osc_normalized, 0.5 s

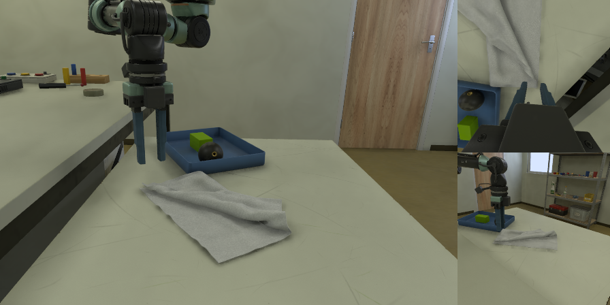R 566 -29 802, 0 0 -100, 51 -86 0, 28. Camera 1189 103 1019, -95 2 -32, 1 100 2

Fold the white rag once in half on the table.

[0.039, 0.329, 0.004, 0.001, 0.001, 0.248, 0.45]
